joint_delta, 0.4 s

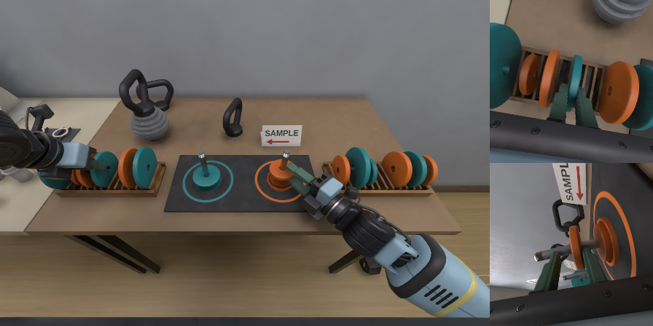R joints 42 46 -42 122 -13 -15 144, 516 -119 847, 78 62 -5, -4 -4 -100, 33. L joints 86 74 -56 120 64 -74 44, 518 378 871, 45 -1 -89, 0 -100 1, 13. Torso joints 356. Base. Head 0 50. Camera 209 0 1252, 64 0 -77, 0 -100 0

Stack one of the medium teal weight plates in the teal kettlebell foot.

R497500501499500501499523 L541496530504541443490487 B500500500
